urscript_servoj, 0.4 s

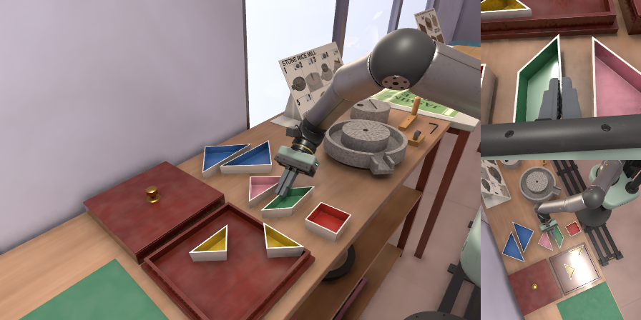R joints -40 63 -47 101 -82 -87 -147, 547 233 38, -5 77 -63, 100 5 -1, 3. Torso joints 496. Base. Camera 155 775 554, 60 -60 -52, -73 -69 -5
servoj([-0.7046, 1.1015, -0.8139, 1.7645, -1.4276, -1.5185, -2.5643])
rq_move(248)
set_torso([0.496])
set_base([0.000, 0.000, 0.0000])

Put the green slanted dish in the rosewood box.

servoj([-0.7219, 1.0483, -0.8592, 1.7561, -1.4890, -1.5621, -2.4665])
rq_move(254)
